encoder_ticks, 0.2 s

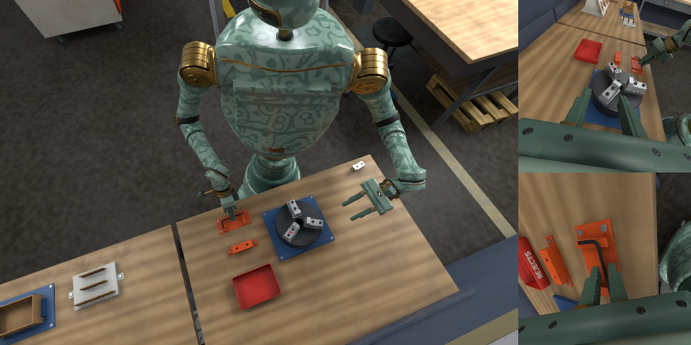R joints -8 25 -27 118 32 -79 -57, 345 -160 23, 45 20 -87, -79 -36 -49, 13. L joints -12 31 17 120 114 -90 148, 357 251 197, 38 -78 -49, -90 -43 -1, 42. Torso joints 430. Base. Camera 649 -25 1029, -45 -4 -89, -6 100 -1
1953,2327,1738,3396,2413,1149,1404,13,1906,2405,2238,3418,3349,1020,3727,42,430,0,0,2048

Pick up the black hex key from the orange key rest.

1956,2325,1735,3387,2409,1156,1402,13,1908,2406,2237,3416,3350,1020,3727,41,430,0,0,2048
